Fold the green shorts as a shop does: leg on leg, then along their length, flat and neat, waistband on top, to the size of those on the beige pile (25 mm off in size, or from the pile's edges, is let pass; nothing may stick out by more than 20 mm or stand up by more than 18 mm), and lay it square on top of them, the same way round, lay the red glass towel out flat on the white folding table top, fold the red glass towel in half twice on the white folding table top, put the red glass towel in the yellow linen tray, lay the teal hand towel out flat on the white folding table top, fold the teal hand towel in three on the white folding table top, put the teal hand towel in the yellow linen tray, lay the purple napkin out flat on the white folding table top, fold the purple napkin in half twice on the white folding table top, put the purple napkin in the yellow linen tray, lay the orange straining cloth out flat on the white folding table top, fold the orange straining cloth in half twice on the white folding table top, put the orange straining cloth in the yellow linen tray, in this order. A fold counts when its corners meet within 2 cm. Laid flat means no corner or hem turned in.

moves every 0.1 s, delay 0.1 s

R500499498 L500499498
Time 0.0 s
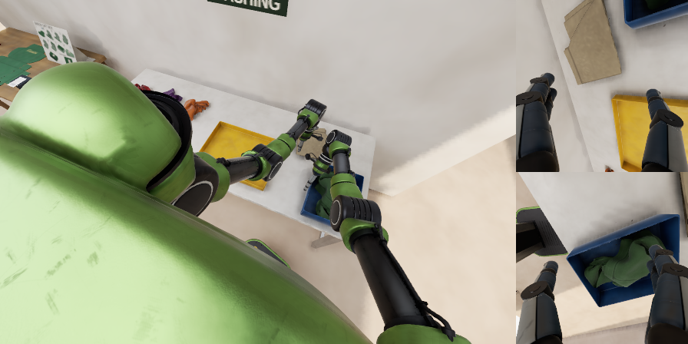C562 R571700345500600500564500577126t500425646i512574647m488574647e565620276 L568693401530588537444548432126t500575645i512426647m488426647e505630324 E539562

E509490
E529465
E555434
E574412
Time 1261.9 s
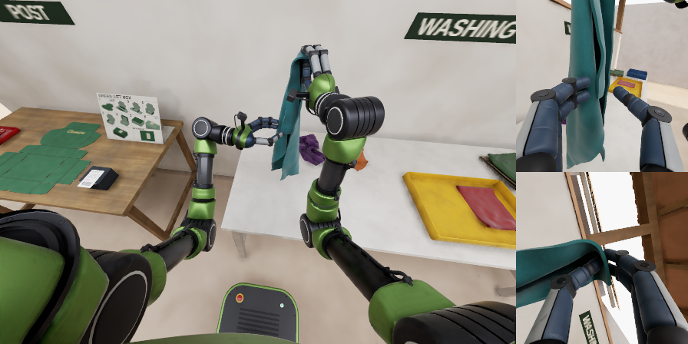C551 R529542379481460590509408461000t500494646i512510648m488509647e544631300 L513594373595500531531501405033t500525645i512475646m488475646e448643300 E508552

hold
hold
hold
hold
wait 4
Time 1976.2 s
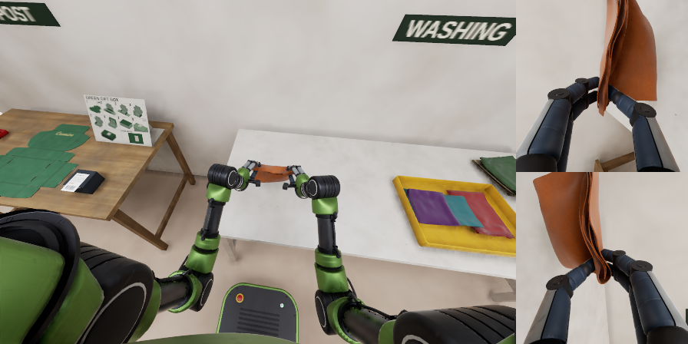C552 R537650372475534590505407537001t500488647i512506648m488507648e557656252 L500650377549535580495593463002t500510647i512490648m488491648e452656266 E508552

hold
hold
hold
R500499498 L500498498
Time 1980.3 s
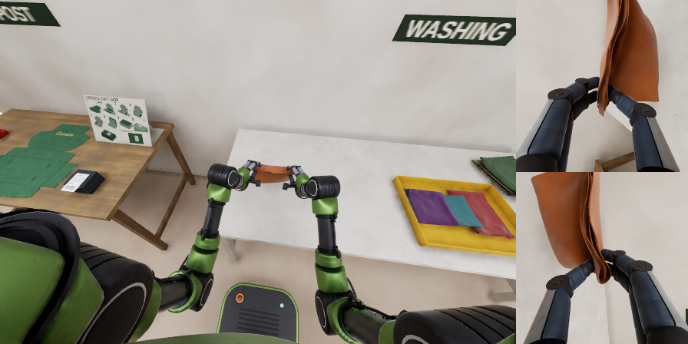C552 R537650371475534590505407537001t500488647i512506648m488507648e557656252 L500650377549535580495593463002t500510647i512490648m488491648e452656266 E508552

B500485500
B500480500
B500475500
B501471500
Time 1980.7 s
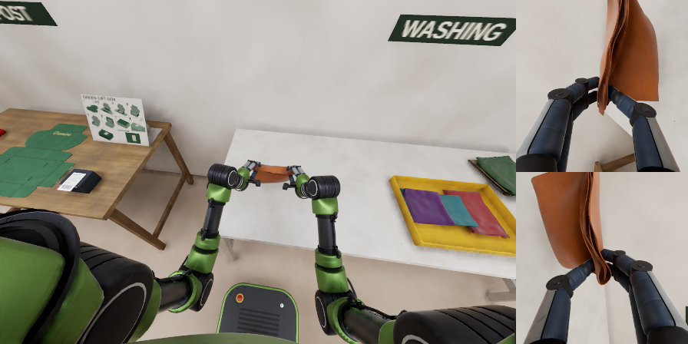C552 R536650370474534590505407537001t500488647i512506648m488507648e557656250 L498650375548535580496593463002t500510647i512490648m488491648e452656263 E508552

B501467500
B500463500
B500459500
B501455500
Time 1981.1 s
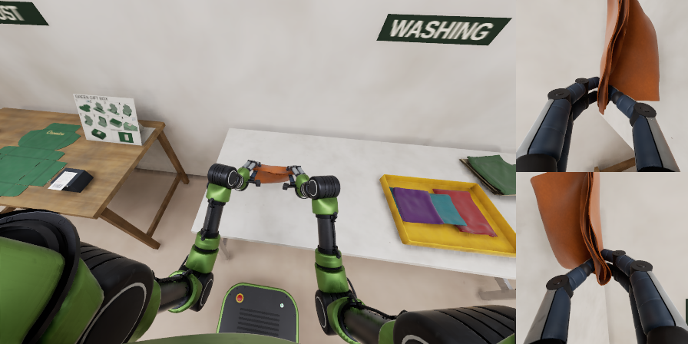C552 R538651370474534590505407537001t500488647i512506648m488507648e560657250 L501651375548535580496593463002t500510647i512490648m488491648e455657263 E508552

B501451500
B500447500
B500444500
B501441500
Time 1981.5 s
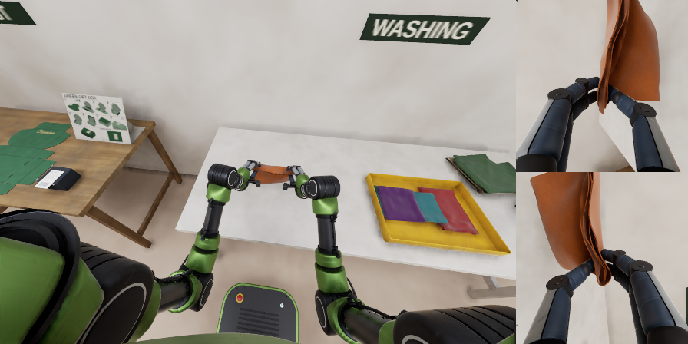C552 R536650372474534590505407537001t500488647i512506648m488507648e557656252 L499650377549535580495593463002t500510647i512490648m488491648e452656266 E508552

L501499498 B501439500
B501436500
B501434500
B501432500
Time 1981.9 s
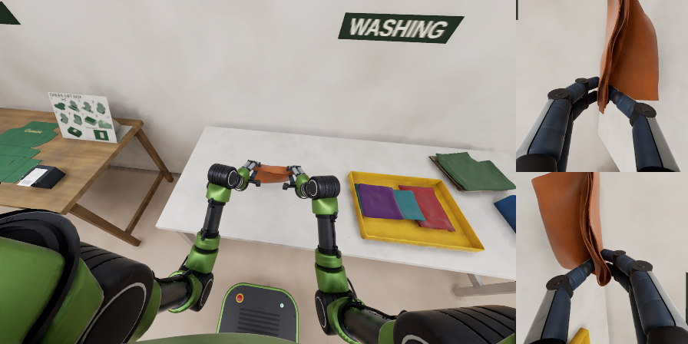C551 R540650370474534590505407537001t500488647i512506648m488507648e561656250 L503650375549535580495593463002t500510647i512490648m488491648e456656263 E508552

B500430500
B500428500
B501427500
B501426499
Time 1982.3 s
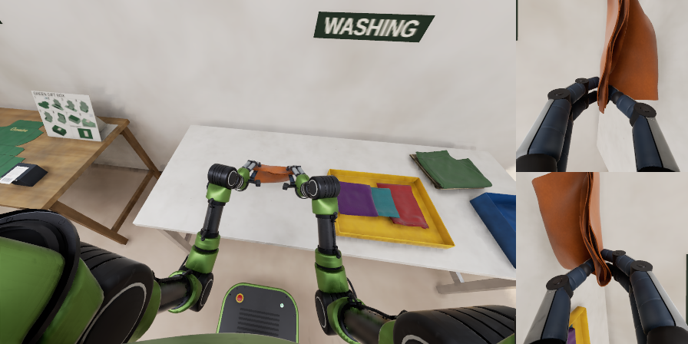C552 R540652368475534590505407537001t500488647i512506648m488507648e560657248 L503651373549535580495593463002t500510647i512490648m488491648e455657262 E508552

B501426499
B501426500
B501425501
B501425500
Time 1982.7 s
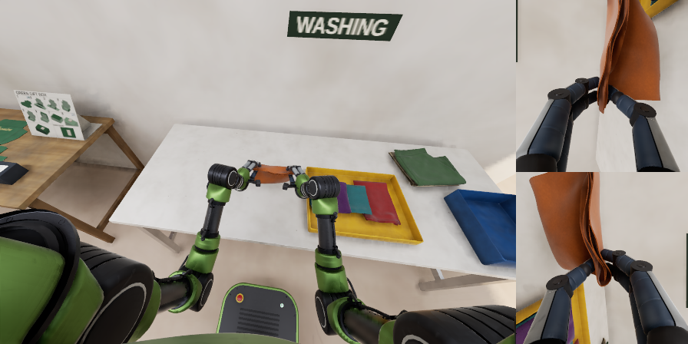C552 R541652369475534590506407537001t500488647i512506648m488507648e561657249 L504651374549535580495593463002t500510647i512490648m488491648e456657264 E508552

B501426500
B501427500
B500428500
R499499499 B500430500
